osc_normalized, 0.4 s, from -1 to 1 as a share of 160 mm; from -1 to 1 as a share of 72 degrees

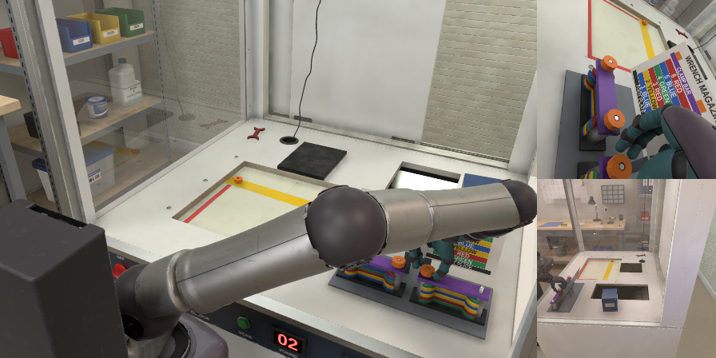R 457 -369 88, 0 0 -100, 51 86 0, 31, tips 15 24 124, 24 69 125, 6 70 125, -9 40 66, -21 39 60. Base. Camera -337 -417 693, 78 40 -49, 46 -89 1

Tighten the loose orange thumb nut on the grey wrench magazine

[-0.006, 0.003, 0.000, 0.000, 0.002, 0.001, 0.41, -0.004, 0.016, 0.000, 0.000, -0.019, 0.000, -0.001, -0.019, -0.003, 0.000, 0.000, 0.000, 0.000, 0.000, 0.000, 0.000, 0.000, 0.000]
